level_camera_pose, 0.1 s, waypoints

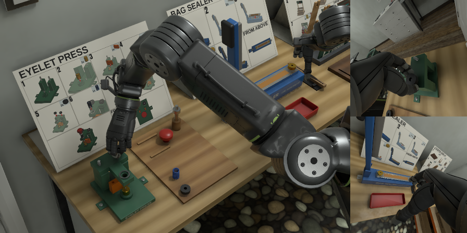R 339 660 909, 0 100 0, -5 0 100, 81, tips 13 -10 103, 18 89 104, 3 89 105, -11 90 102, -24 88 86. L -137 825 761, 0 100 0, 30 0 95, 24, tips 13 -20 105, 20 -56 106, 6 -56 106, -8 -34 56, -18 -32 50. Base. Camera 939, 1 68 73, 100 -1 0
R585665477500600500495500600081t500500500i500500500m500500500r500500500l500500500 L466706440500600500530500595024t500500500i500500500m500500500r500500500l500500500 B500500500

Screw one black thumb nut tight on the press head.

L466706441500600500530500595008t500495500i500504500m500502500l500500499 B500501500
